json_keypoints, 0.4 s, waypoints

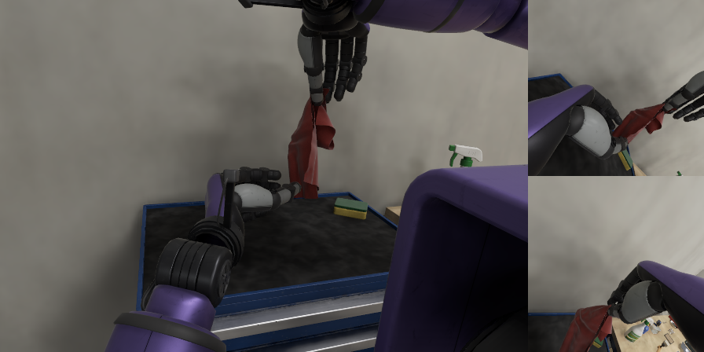R 794 166 360, 31 -21 -93, 77 -52 38, 0, tips 26 72 218, 37 94 221, 7 89 220, -22 88 213, -48 91 191. L 687 285 170, 39 -92 0, -92 -39 0, 36, tips 26 -51 218, 37 -113 219, 7 -113 219, -22 -114 213, -48 -118 191. Camera 12 541 431, 90 -29 -32, -29 -96 5
{"right": {"points": [756.6, 191.5, 471.0, 785.9, 170.9, 356.0, 801.3, 160.6, 363.5], "thumb": [26.3, 72.2, 218.2], "index": [36.7, 94.1, 221.2], "middle": [7.3, 88.7, 220.3], "ring": [-21.8, 88.1, 212.6], "little": [-47.7, 91.3, 191.2]}, "left": {"points": [639.8, 395.2, 170.9, 661.3, 273.9, 170.4, 712.9, 296.0, 170.2], "thumb": [26.1, -50.8, 217.9], "index": [36.9, -113.1, 219.4], "middle": [6.9, -113.1, 219.0], "ring": [-21.6, -114.1, 213.1], "little": [-48.4, -117.6, 190.9]}}

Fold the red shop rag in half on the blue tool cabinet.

{"right": {"points": [756.2, 192.3, 470.7, 785.7, 171.8, 355.7, 801.0, 161.5, 363.2], "thumb": [28.6, 99.3, 208.6], "index": [35.3, 75.6, 214.6], "middle": [7.9, 80.8, 216.3], "little": [-48.2, 92.1, 191.2]}, "left": {"points": [657.6, 328.9, 164.6, 689.1, 209.7, 164.8, 739.5, 236.6, 164.8], "thumb": [26.1, -50.9, 217.9], "index": [36.9, -113.3, 218.9], "middle": [6.9, -112.6, 219.9], "ring": [-21.6, -114.2, 213.1], "little": [-47.8, -118.0, 190.8]}}
